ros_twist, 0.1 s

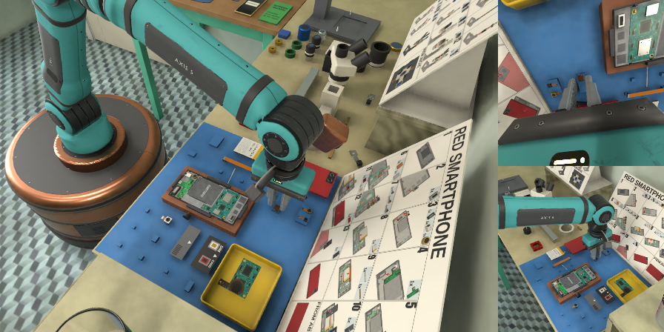R 879 -75 33, 0 0 -100, -100 -7 0, 17. Camera 1005 -427 639, -30 53 -80, 86 52 2

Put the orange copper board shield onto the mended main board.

twist: {linear: {x: 0.002, y: 0.002, z: -0.036}, angular: {x: 0.00, y: 0.00, z: 0.00}}
gripper: {position: 0.017}
